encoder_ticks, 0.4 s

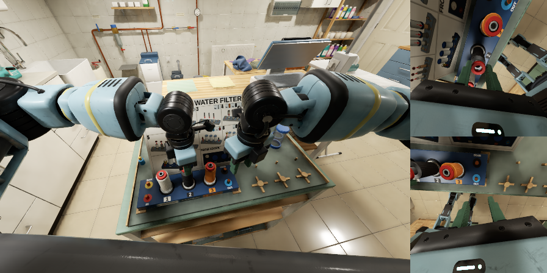R joints 115 31 -90 118 -83 90 57, 379 -89 1048, 0 0 -100, 51 -86 0, 42. L joints 115 28 -95 116 95 -85 19, 389 77 1017, 0 0 -100, -93 -38 0, 31. Torso joints 472. Base. Head 3 45. Camera 151 4 1394, 71 4 -71, 5 -100 0
3356,2396,1027,3396,1106,3075,2698,42,3355,2366,962,3366,3125,1077,2269,31,472,0,0,2048,2082,2560

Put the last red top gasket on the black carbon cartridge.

3354,2397,1026,3395,1106,3074,2697,42,3352,2368,960,3365,3122,1079,2267,21,472,0,0,2048,2082,2559
